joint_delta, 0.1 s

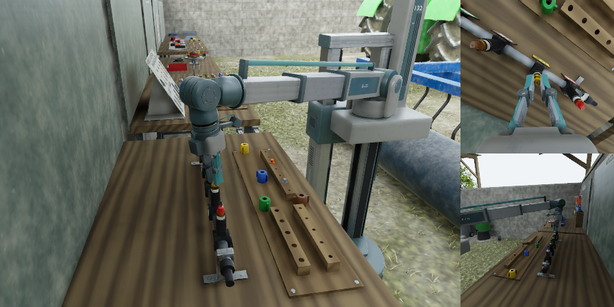R joints 57 97 210 210 0 -106 -1, 505 -705 166, -8 13 -99, 83 56 0, 11. Torso joints 651. Camera 1237 -783 568, -90 15 -41, 16 99 -1

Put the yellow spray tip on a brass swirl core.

R501497500500500503499497
